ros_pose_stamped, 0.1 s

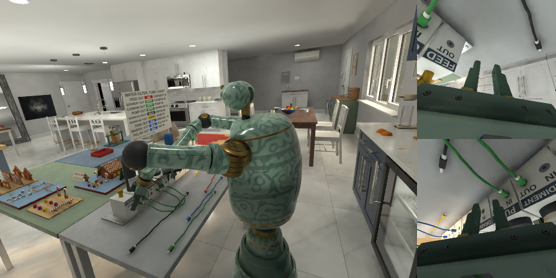R 552 -14 128, 40 -31 -86, 63 77 1, 24. L 553 288 129, 39 31 -87, -63 78 -1, 24. Base. Camera -145 850 654, 42 -86 -27, -91 -42 -8
right_pose: {position: {x: 0.5518, y: -0.0138, z: 0.1277}, orientation: {x: 0.326, y: 0.908, z: -0.083, w: 0.249}}
right_gripper: {position: 0.0239}
left_pose: {position: {x: 0.5532, y: 0.2877, z: 0.1286}, orientation: {x: -0.325, y: 0.910, z: 0.080, w: 0.245}}
left_gripper: {position: 0.0240}
base: {forward: 0.0000, left: 0.0000, turn_left: 0.000}

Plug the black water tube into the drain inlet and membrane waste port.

right_pose: {position: {x: 0.5393, y: -0.0192, z: 0.1252}, orientation: {x: 0.396, y: 0.880, z: -0.102, w: 0.241}}
left_pose: {position: {x: 0.5421, y: 0.3063, z: 0.1259}, orientation: {x: -0.395, y: 0.882, z: 0.099, w: 0.238}}
